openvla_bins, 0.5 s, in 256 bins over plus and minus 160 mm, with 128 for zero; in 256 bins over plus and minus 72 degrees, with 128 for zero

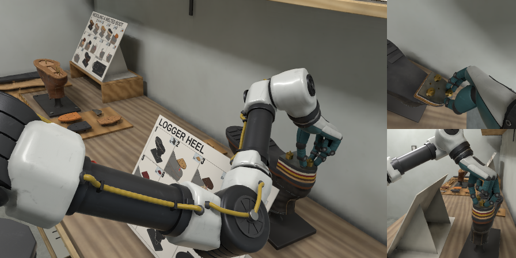R 275 74 831, -3 90 43, 88 -17 43, 20, tips 14 28 124, 25 62 125, 6 62 125, -10 43 56, -22 42 51. Base. Camera 658, 4 -90 -44

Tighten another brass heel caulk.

128 128 127 131 54 92 56 128 128 128 128 129 128 128 129 128 128 126 135 128 126 132 128 128 128
